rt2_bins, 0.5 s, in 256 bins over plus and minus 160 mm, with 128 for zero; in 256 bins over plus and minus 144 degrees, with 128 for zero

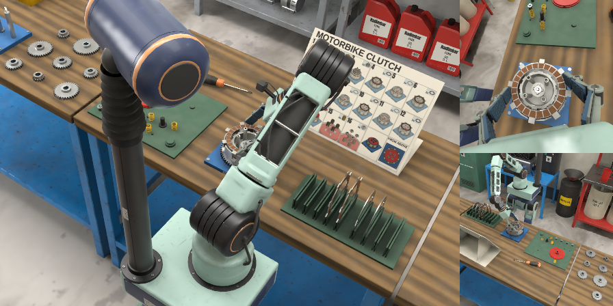R 468 213 969, -22 51 -83, 92 39 0, 123. Base. Camera -551 -352 2113, 59 36 -72, 56 -83 5

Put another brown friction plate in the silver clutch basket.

0 128 128 128 128 128 128 9 128 128 128
